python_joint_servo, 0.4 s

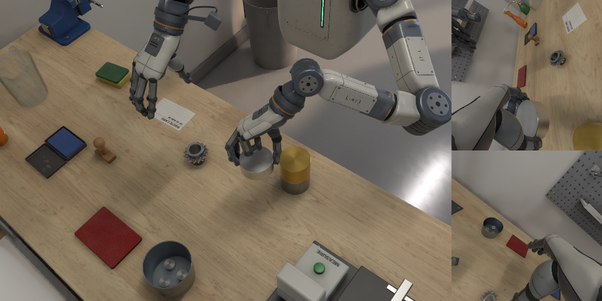R joints 102 23 -74 86 -113 93 -121, 530 -46 311, 0 0 -100, 100 0 0, 96, tips 15 -12 123, 21 106 124, 4 106 125, -13 107 122, -28 104 102. L joints 54 48 -44 119 56 -78 -7, 473 132 168, 31 21 -93, -57 82 0, 68, tips 15 -7 125, 24 -89 125, 6 -90 125, -10 -43 56, -22 -42 51. Torso joints 648. Camera 908 556 995, -39 -47 -79, -65 75 -12
right.servo_j([1.789, 0.406, -1.298, 1.493, -1.968, 1.628, -2.119])
right.gripper.move(0.096)
right.move_thumb(0.015, -0.012, 0.123)
right.move_index(0.021, 0.106, 0.124)
right.move_middle(0.004, 0.106, 0.125)
right.move_ring(-0.013, 0.107, 0.122)
right.move_little(-0.028, 0.104, 0.102)
left.servo_j([0.936, 0.837, -0.774, 2.078, 0.977, -1.353, -0.115])
left.gripper.move(0.068)
left.move_thumb(0.015, -0.007, 0.125)
left.move_index(0.024, -0.089, 0.125)
left.move_middle(0.006, -0.090, 0.125)
left.move_ring(-0.010, -0.043, 0.056)
left.move_little(-0.022, -0.042, 0.051)
torso.move(0.648)

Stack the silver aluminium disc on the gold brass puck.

right.servo_j([1.789, 0.406, -1.298, 1.495, -1.969, 1.629, -2.118])
left.servo_j([0.831, 1.012, -0.702, 2.296, 1.028, -1.334, -0.035])
left.gripper.move(0.053)
left.move_thumb(0.018, -0.043, 0.118)
left.move_index(0.023, -0.070, 0.124)
left.move_middle(0.006, -0.071, 0.122)
left.move_ring(-0.010, -0.042, 0.056)
left.move_little(-0.021, -0.041, 0.051)
